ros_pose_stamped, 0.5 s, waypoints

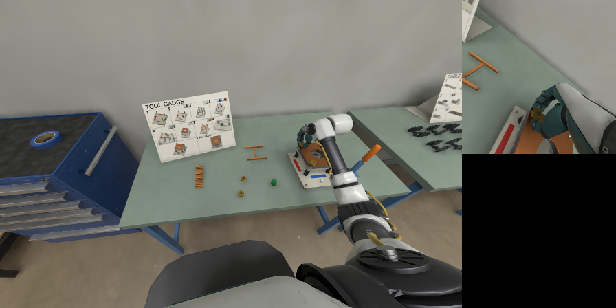R 529 -479 962, 0 0 -100, 99 -12 -1, 19, tips 14 29 124, 24 62 125, 6 64 125, -10 40 64, -21 39 57. Base. Head -12 48. Camera 73 -22 1502, 65 -14 -75, -21 -98 0
pose: {position: {x: 0.5288, y: -0.4790, z: 0.9621}, orientation: {x: -0.748, y: -0.664, z: 0.000, w: 0.003}}
gripper: {position: 0.0190}
thumb: {thumb_x: 0.0142, thumb_y: 0.0290, thumb_z: 0.1240}
index: {index_x: 0.0240, index_y: 0.0623, index_z: 0.1252}
middle: {middle_x: 0.0057, middle_y: 0.0637, middle_z: 0.1251}
ring: {ring_x: -0.0101, ring_y: 0.0401, ring_z: 0.0637}
little: {little_x: -0.0213, little_y: 0.0394, little_z: 0.0573}
base: {forward: 0.0000, left: 0.0000, turn_left: 0.000}
head: {pan: -0.210, tilt: 0.838}

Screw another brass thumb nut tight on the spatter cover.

pose: {position: {x: 0.5302, y: -0.4780, z: 0.9621}, orientation: {x: -0.924, y: -0.382, z: 0.002, w: 0.001}}
gripper: {position: 0.0032}
thumb: {thumb_x: 0.0196, thumb_y: 0.0627, thumb_z: 0.1095}
index: {index_x: 0.0212, index_y: 0.0457, index_z: 0.1190}
middle: {middle_x: 0.0053, middle_y: 0.0467, middle_z: 0.1175}
ring: {ring_x: -0.0100, ring_y: 0.0400, ring_z: 0.0591}
little: {little_x: -0.0207, little_y: 0.0399, little_z: 0.0531}
